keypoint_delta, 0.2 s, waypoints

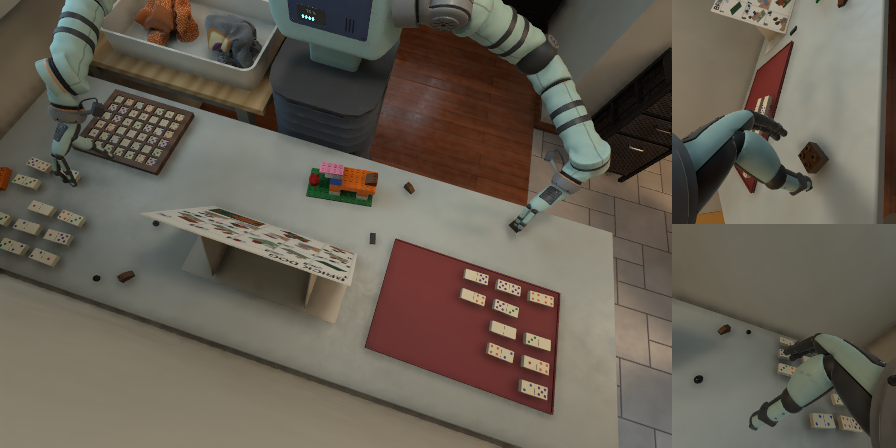R -536 704 423, 23 95 -20, -65 0 -76, 81, tips 13 -10 103, 18 89 104, 3 90 105. L 580 798 370, 13 98 -16, 79 0 61, 64, tips 13 -2 104, 18 -77 105, 4 -81 105. Base. Camera 1597, 6 92 39, 100 -6 0

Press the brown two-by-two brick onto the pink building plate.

R501500500t500500500i499500500m500500500 L500512500485499489512499511t500492500i500508500m500512500 B501499500
